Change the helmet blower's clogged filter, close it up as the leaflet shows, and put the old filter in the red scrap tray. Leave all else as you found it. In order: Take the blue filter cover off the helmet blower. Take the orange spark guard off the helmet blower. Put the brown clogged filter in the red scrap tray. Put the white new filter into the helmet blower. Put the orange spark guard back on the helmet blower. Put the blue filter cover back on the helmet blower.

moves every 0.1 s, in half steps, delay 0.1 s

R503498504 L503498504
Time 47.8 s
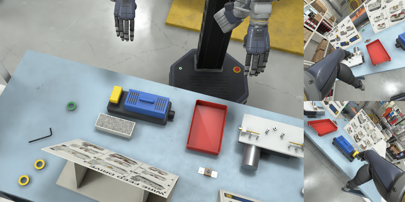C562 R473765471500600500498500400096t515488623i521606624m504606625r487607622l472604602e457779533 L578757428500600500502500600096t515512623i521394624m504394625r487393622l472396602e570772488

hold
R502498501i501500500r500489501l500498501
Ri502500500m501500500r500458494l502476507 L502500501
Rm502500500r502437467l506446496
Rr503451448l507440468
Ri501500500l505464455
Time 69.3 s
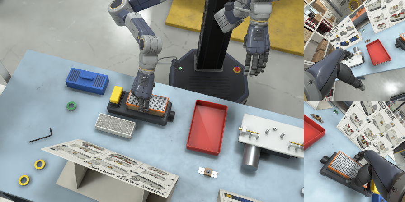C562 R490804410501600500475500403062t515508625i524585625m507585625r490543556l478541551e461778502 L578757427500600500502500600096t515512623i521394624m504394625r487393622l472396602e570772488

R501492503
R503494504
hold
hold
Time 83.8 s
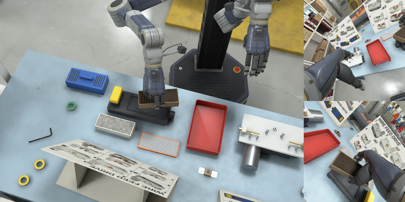C562 R502790406500600500512500401054t515514624i524583625m506583625r490543556l478542551e462771493 L578757427500600500502500600096t515512623i521394624m504394625r487393622l472396602e570772488

R550500488500466500500
R550500488500466500500
R551502487500464500500
R551502487500464500500
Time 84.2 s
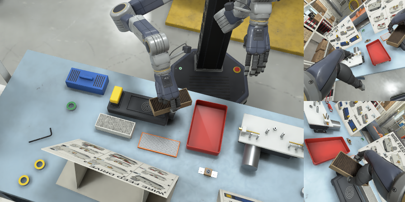C562 R513790403500600500538500407054t515514624i524583625m506583625r490543556l478542551e466771487 L578757427500600500502500600096t515512623i521394624m504394625r487393622l472396602e570772488

R553500487498466499500e524496469
R553498487498466499500
R553498487500466500500
R553500487500466500500
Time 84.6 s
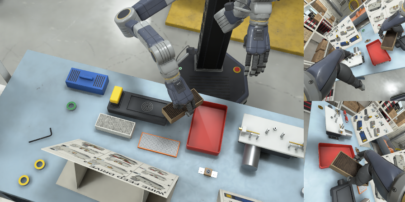C562 R525791400500600500562500421054t515514624i524583625m506583625r490543556l478542551e471771480 L578757427500600500502500600096t515512623i521394624m504394625r487393622l472396602e570772488

R551502487498466499500
R551502487500464500500
R549500486500464500500
R549502486498466499500
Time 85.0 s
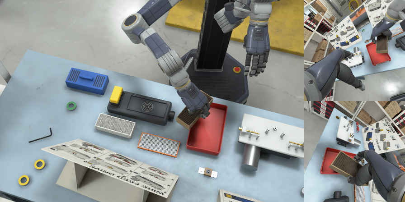C562 R536792396500600501581500441054t515514624i524583625m506583625r490543556l478542551e479770472 L578757427500600500502500600096t515512623i521394624m504394625r487393622l472396602e570772488

R550508488500466500500e543488465
R545518488500466500500
R534528490498468499500
R520538494498476499500
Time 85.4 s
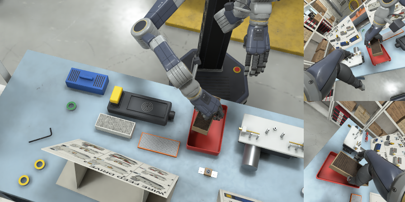C562 R546794393500600501594500465054t515514624i524583625m506583625r490543556l478542551e489768464 L578757427500600500502500600096t515512623i521394624m504394625r487393622l472396602e570772488

R510544498499484502500
R504544502
R503540504500498500500
R503536504
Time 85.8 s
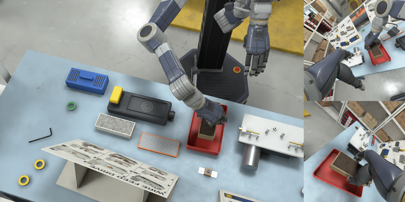C562 R549804391500600500598500478054t515514624i524583625m506583625r490543556l478542551e494772462 L578757427500600500502500600096t515512623i521394624m504394625r487393622l472396602e570772488

R505532504
R505528504e501508503
R502524501
R502522501
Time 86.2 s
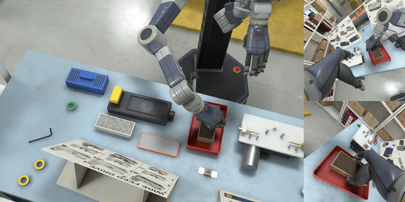C562 R549812392500600500598500478054t515514624i524583625m506583625r490543556l478542551e494775463 L578757427500600500502500600096t515512623i521394624m504394625r487393622l472396602e570772488

R505518503
R503514504
R501512503
R499506502
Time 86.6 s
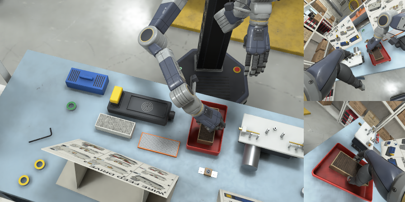C562 R549817392500600500598500478054t515514624i524583625m506583625r490543556l478542551e494778464 L578757427500600500502500600096t515512623i521394624m504394625r487393622l472396602e570772488

R501502503
R502500501t503524496i498487499
R502498501
hold
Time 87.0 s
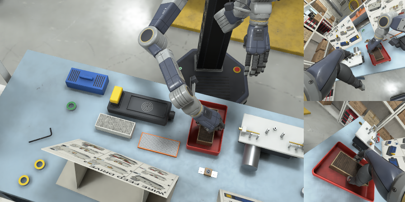C562 R549818392500600500598500478054t516514624i523583625m506583625r490543556l478542551e494778464 L578757427500600500502500600096t515512623i521394624m504394625r487393622l472396602e570772488

hold
R501498503
R501500503t501518497i500490499m500491498
Rt500506500i500497500m500497500
R503500504t500499500i500501500m500501500
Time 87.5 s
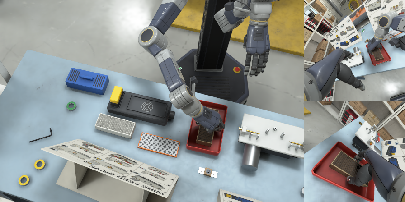C562 R549818391500600500598500478055t517513625i523583625m506583625r490543556l478542551e494778464 L578757427500600500502500600096t515512623i521394624m504394625r487393622l472396602e570772488

Rt500498500i500502500m500502500
Rt500497500i500503500m500503500
Rt500497500i500504500m500504500
Rt499492500i500506500m500506500r500498504l500498503
R501498503i500503500m500504500l500499503
Rr500498507l501498505
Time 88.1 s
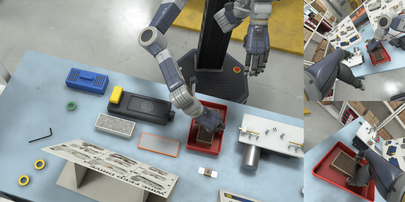C562 R549819392500600500598500478066t516507625i523589625m506589626r490542557l478542552e494778464 L578757427500600500502500600096t515512623i521394624m504394625r487393622l472396602e570772488

Ri501500500r500500504l501499503
Rr500500502l500500502
Rr500500502l500500502
hold
Rr500500502l500500502
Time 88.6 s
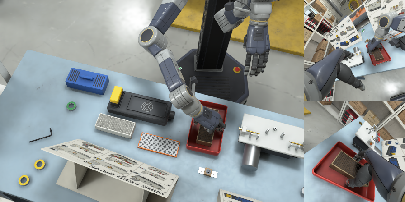C562 R549818392500600500598500478073t515503625i524590625m506591626r490541564l478540557e494779464 L578757427500600500502500600096t515512623i521394624m504394625r487393622l472396602e570772488

Rr500500502l500499502
hold
R503494504
R503488504
R504480502
R504474502
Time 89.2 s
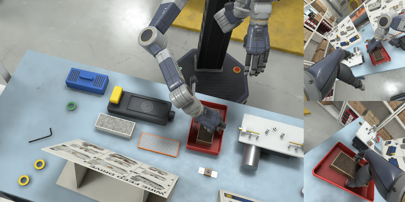C562 R549817392500600500598500478073t515503625i524590625m506591626r490541566l478539559e494778464 L578757427500600500502500600096t515512623i521394624m504394625r487393622l472396602e570772488

R504468502
R502460501
R502450501
R501446503500502500500e498468490
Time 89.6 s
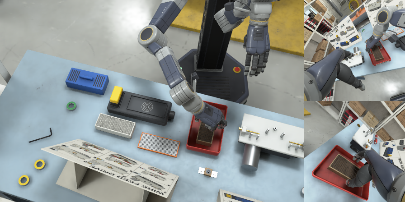C562 R549811391500600500598500478073t515503625i524590625m506591626r490541566l478539559e494775463 L578757427500600500502500600096t515512623i521394624m504394625r487393622l472396602e570772488

R498444504500514500500
R489446504500526500500
R474454503500532500500
R461464503500534500500
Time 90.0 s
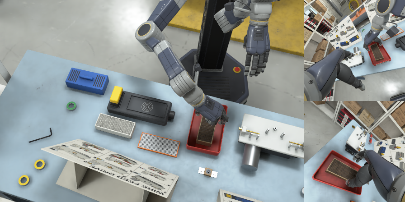C562 R548799392500600500595500468073t515503625i524590625m506591626r490541566l478539559e491770463 L578757427500600500502500600096t515512623i521394624m504394625r487393622l472396602e570772488

R451478501500534500500
R446492501500534500500e463498527
R447498504500534500500
R447498504500534500500
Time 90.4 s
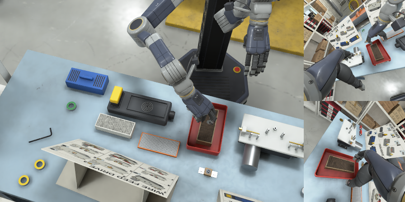C562 R537794391501600500583500444073t515503625i524590625m506591626r490541566l478539559e483769469 L578757427500600500502500600096t515512623i521394624m504394625r487393622l472396602e570772488

R447498504500534500500
R445498503499534502500
R446498501501534503500e474494523
R447496499502534501500
